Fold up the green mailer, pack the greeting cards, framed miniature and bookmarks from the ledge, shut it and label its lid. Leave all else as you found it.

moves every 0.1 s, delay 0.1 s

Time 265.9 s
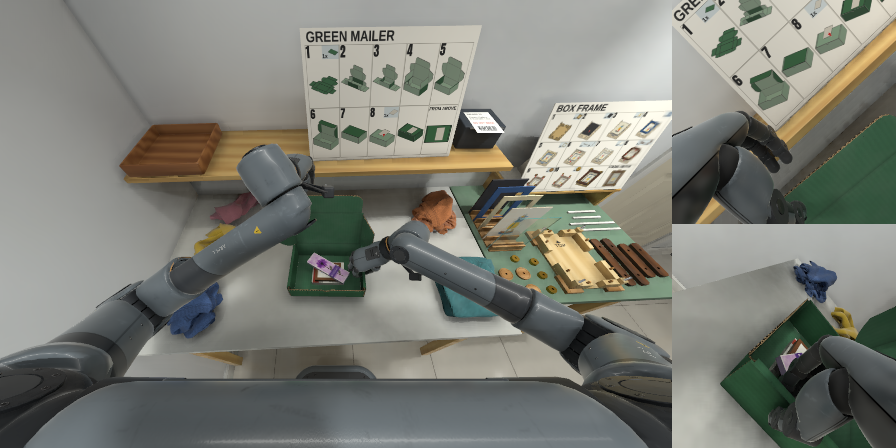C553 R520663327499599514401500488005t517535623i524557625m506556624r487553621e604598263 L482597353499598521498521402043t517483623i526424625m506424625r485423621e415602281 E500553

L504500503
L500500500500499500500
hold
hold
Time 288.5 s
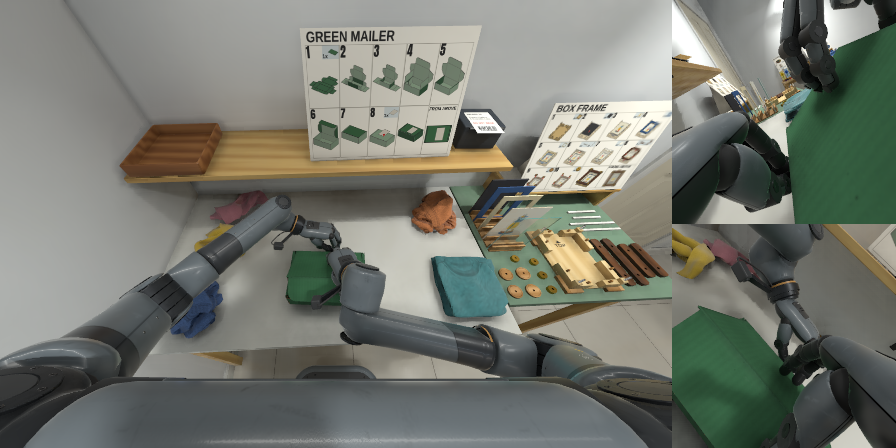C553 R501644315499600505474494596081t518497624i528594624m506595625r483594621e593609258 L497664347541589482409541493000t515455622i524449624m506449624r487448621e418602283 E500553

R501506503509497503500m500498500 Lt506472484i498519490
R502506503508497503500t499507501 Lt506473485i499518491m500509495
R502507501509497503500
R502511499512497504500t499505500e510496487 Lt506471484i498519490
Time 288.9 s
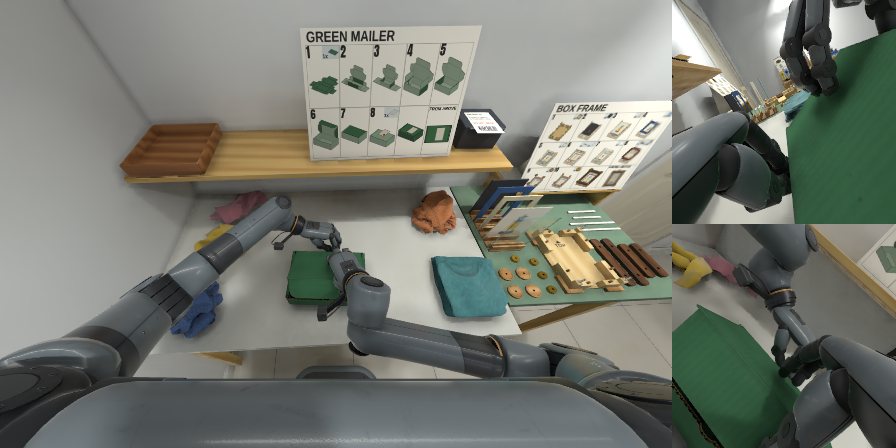C553 R501646316494598517471482594076t518500624i528592625m506593625r484590621e596608254 L497664347541589482409541493000t515455622i524449624m506450624r487448621e418602283 E500553

R502514496513498504500e509496485
R502513496511498503500e506498487
R501510497507498502500
R500506499t499505500i500499500m500498500r500498500 Lm500510495
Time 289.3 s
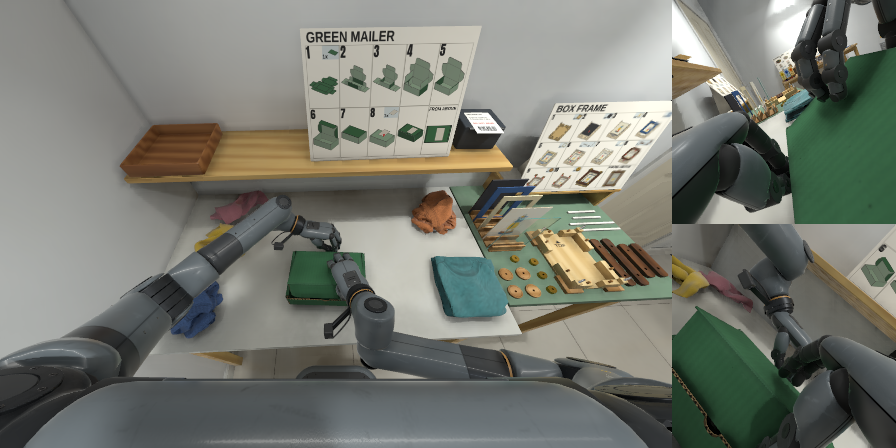C553 R501651315489594532469466589075t518501624i528592625m506593625r484590621e599607249 L497664347541589482409541493000t515455622i524449624m506449624r487448621e418602283 E500553

Ri500498500
Rr500498500
Rt500506501i500498500m500498500r500498500 Lt506472485m500509495
Ri500498500r500498500 Li498519491
Rt500506500m500498500
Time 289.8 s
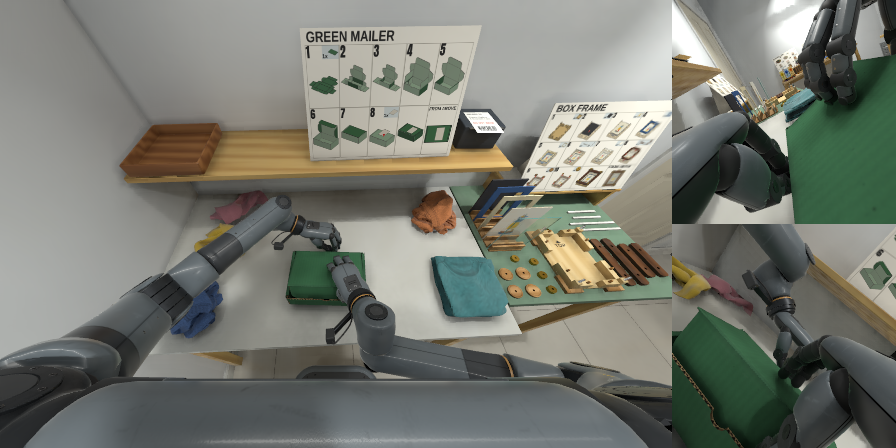C553 R501652314489594533469465589070t517503624i527589625m506590625r484587621e599607249 L497664347541589482409541493000t515455622i524449625m506449624r487448621e418602283 E500553

Li499518491
Lt506474486
Li499517491
Rt499501500i500502500m500501500r500504500 Lt506473486i499518491
Lt506472485i498519491
Lt506471484i498519490
Lt506473485i499518491
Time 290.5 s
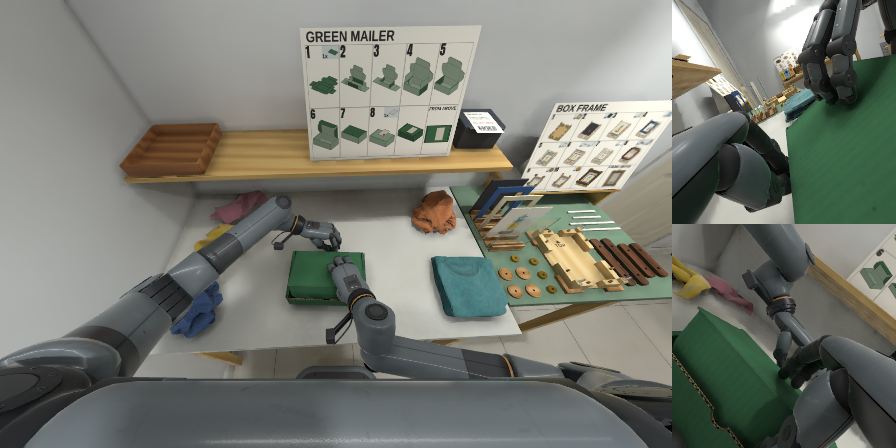C553 R501652314489594533469465589071t517502624i527590625m506590625r484590621e599607249 L497664347541589482409541493000t515455622i524449625m506450624r487448621e418602283 E500553

Rt499502500 Lt506473486
Rt499503500 Lt506472485i499518491
hold
Lt506473485
Rt499504500
Lt506472485
hold
Rt499504501
Rt499505501 Lt506473485
hold
Lt506472485
Li498519491
hold
Rt498505500 Lt506473486i499518491
Lt506475486i499517491
Rt498506500 Lt506475487
Lt506473485i499518491
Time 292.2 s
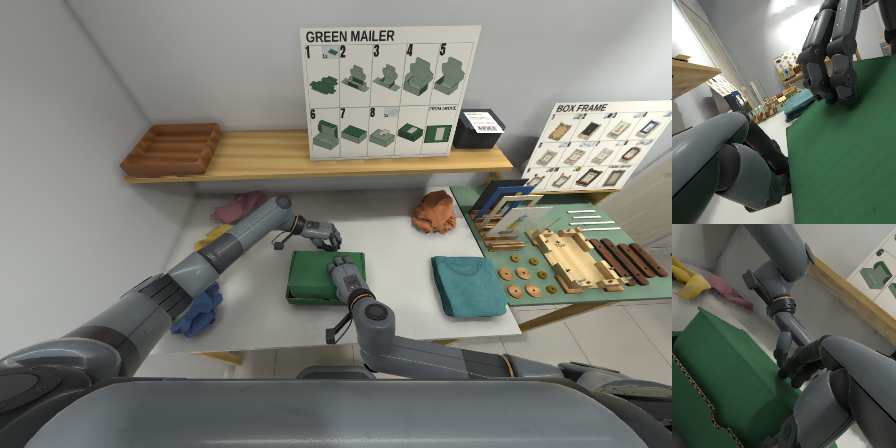C553 R501652314488594533469465589071t517503624i527590625m506590625r484590621e599607249 L497664347541589482409541493000t515455622i524449624m506450624r487448621e418602283 E500553

Lt507470483i498520490m500510495
Rt499505500
Rt500505500 L500500499
Lt506473485i498519491m500509495
Li499518491
Lt506473486
Rt500504501
hold
Lt506474486
Rt500504500 Lt506475487i499517492m500508495
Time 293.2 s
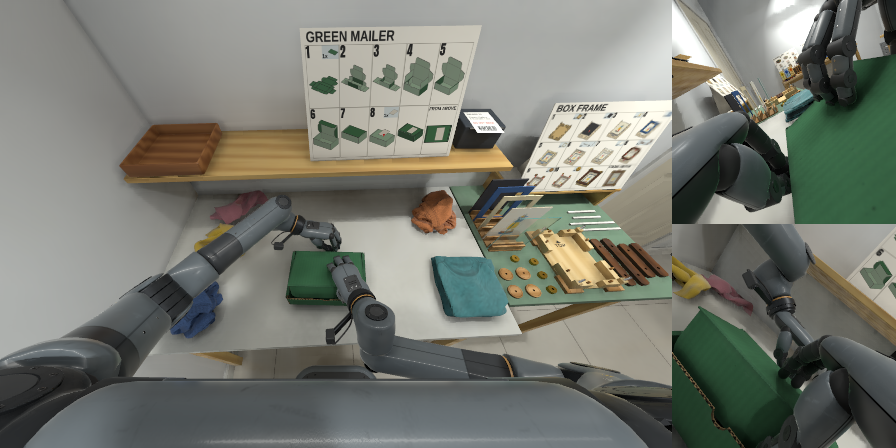C553 R501652314489594533469465589070t517504624i527590625m506590625r484590621e599607249 L497664347541589482409541493000t515454622i524449624m506449625r487448621e418602283 E500553

hold
Lt506474486i499518491m500509495
Lt506472484i498519490
hold
Lt506471484m500510495
Rt500504500 Lt507470483i498520489
Lt507471484i498520490
Lt507472484
hold
Lt506473485i498519490
hold
hold
Lt506472484
Li498520490
hold
Rt500503501
Lt506473485i498519490
hold
hold
Lt507472484
hold
Rt500504500
Li498520490
hold
hold
Rt500504500 Lt506473485i498519490
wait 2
Lt507472484
hold
Li498520490
hold
R500500501497501499500
R500500500490501496500 Lt506473485i498519490
R499502498485502495500t500501500i500502500m500502500r500502500
